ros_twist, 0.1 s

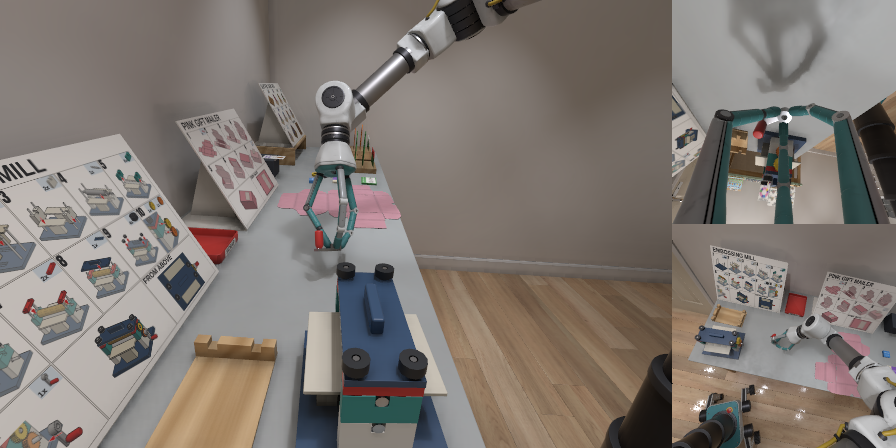R 404 -443 69, 14 48 -86, -82 54 17, 15, tips 0 -12 199, 11 8 199, -14 7 199. Base. Camera 633 127 364, -34 -86 -38, -93 35 5

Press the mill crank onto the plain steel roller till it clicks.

twist: {linear: {x: 0.007, y: 0.044, z: 0.017}, angular: {x: 0.67, y: 0.45, z: -0.88}}
gripper: {position: 0.000}
thumb: {thumb_x: 0.000, thumb_y: 0.000, thumb_z: 0.000}
index: {index_x: 0.000, index_y: 0.000, index_z: 0.000}
middle: {middle_x: 0.000, middle_y: 0.000, middle_z: 0.000}
cmd_vel: {linear: {x: 0.000, y: 0.000}, angular: {z: 0.00}}
